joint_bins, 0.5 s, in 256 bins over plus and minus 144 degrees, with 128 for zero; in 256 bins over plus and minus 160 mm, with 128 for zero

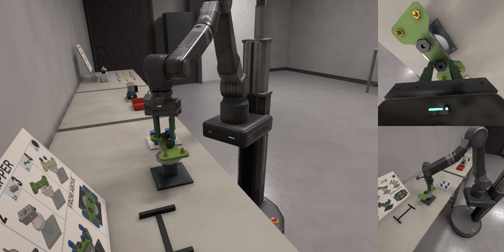R joints -14 40 76 0 64 167, 598 69 1005, 0 0 -100, 46 -89 0, 39. Torso joints 487. Base. Camera 1111 656 1323, -69 -64 -35, -67 74 -5

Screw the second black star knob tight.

128 128 128 128 128 94 90 128 128 128 128
